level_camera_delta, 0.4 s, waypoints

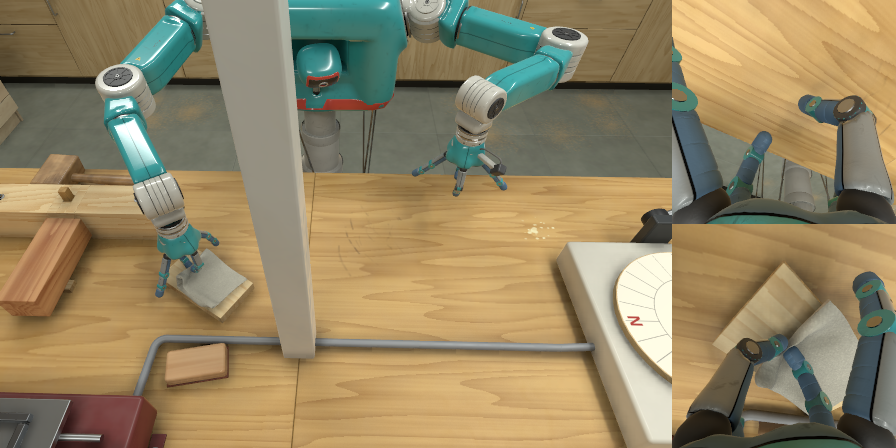R -316 755 534, 0 100 0, 83 0 -55, 0, tips 0 -5 124, 75 0 121, 0 9 122, -85 0 118. L 267 663 691, 1 100 0, -25 0 -97, 38, tips 0 26 123, 96 0 109, 0 -26 123, -95 0 110. Camera 1642, 0 76 65, 100 0 0

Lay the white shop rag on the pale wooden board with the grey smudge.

R492500504500500500532t500482499i518500489m500515501r493500495 L500500500499500500501t500499500i499500500m500500500r498500498
